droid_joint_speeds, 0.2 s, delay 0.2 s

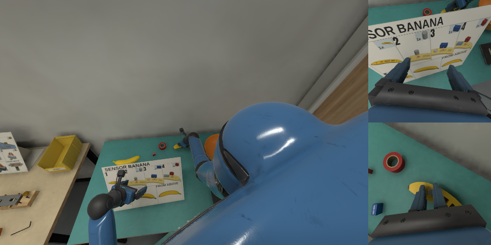R joints 37 19 53 29 -49 124, 560 -477 40, 55 4 -83, 7 -100 1, 20. L joints -28 -3 119 18 -85 150, 423 -48 245, 28 -50 -82, -88 -48 0, 94. Torso joints 823. Base. Camera 87 -56 949, 49 -48 -72, -70 -71 0

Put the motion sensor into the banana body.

[0.00, -0.04, 0.16, -0.05, -0.10, 0.07, 0.72, 0.00, 0.00, 0.00, 0.00, 0.00, 0.00, 0.00, 0.000, 0.000, 0.000, 0.00]
